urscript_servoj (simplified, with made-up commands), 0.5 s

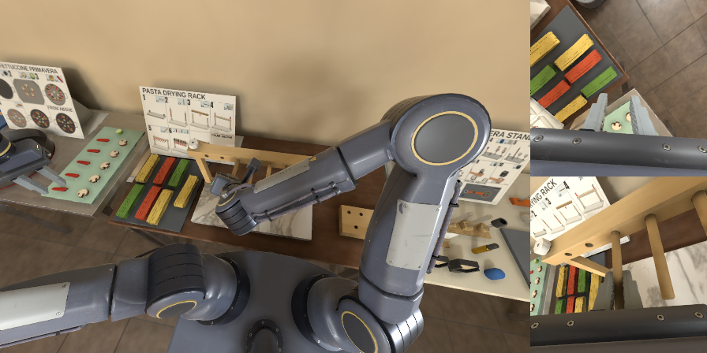R joints -33 44 44 119 -102 64 -30, 342 162 242, 71 33 -63, 0 -88 -47, 11. L joints -58 -43 -65 82 118 -105 -159, 212 599 303, 0 0 -100, -72 69 0, 30. Torso joints 530. Base. Camera 41 14 732, 55 9 -83, 16 -99 0
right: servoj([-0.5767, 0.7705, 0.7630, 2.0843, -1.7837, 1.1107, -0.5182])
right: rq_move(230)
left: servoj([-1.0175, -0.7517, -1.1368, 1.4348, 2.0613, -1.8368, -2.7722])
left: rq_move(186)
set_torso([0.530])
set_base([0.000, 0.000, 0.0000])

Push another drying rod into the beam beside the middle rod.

right: servoj([-0.5321, 0.7729, 0.7383, 2.0491, -1.8084, 1.0609, -0.5687])
right: rq_move(255)
set_base([0.000, 0.000, 0.0002])
